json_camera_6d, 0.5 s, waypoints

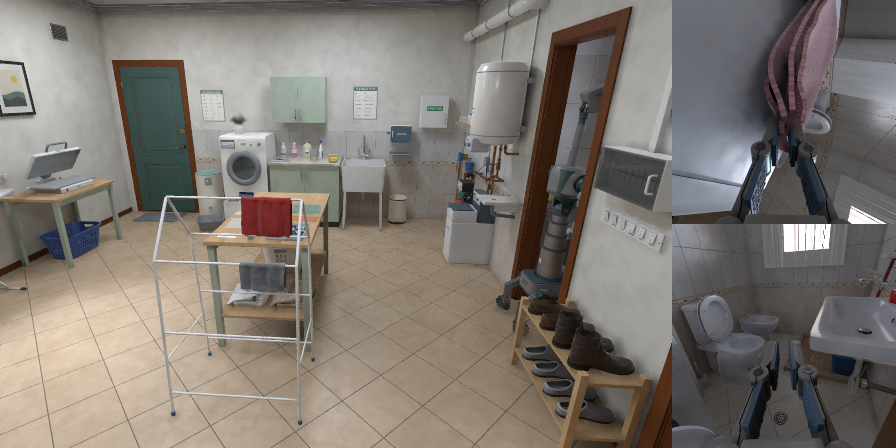R 2123 -96 2584, 96 -9 26, 27 31 -91, 10. L 2244 -216 3197, 53 25 81, 30 -95 10, 9. Base. Camera 1711, 0 -95 -32
{"right": {"position": [2.123, -0.096, 2.584], "rotation": [-0.001, -0.945, -0.326, 0.271, 0.314, -0.910], "gripper": 0.010}, "left": {"position": [2.244, -0.216, 3.197], "rotation": [-0.795, -0.192, 0.576, 0.299, -0.950, 0.096], "gripper": 0.009}, "base": [0.000, 0.000, 0.000]}

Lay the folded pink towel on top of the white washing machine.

{"right": {"position": [2.123, -0.097, 2.584], "rotation": [-0.001, -0.945, -0.326, 0.271, 0.314, -0.910], "gripper": 0.010}, "left": {"position": [2.244, -0.215, 3.197], "rotation": [-0.795, -0.192, 0.576, 0.301, -0.949, 0.099], "gripper": 0.005}, "base": [0.000, 0.000, 0.000]}
